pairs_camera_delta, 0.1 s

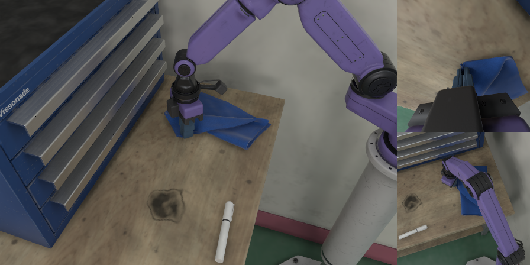R -31 -2 916, -1 70 71, -42 -65 63, 5. Camera 668, 0 -70 -71

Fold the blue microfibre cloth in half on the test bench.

position x=+1 y=+1 z=+2 rotation rx=+0.3 ry=+0.3 rz=-0.3 grip=-3
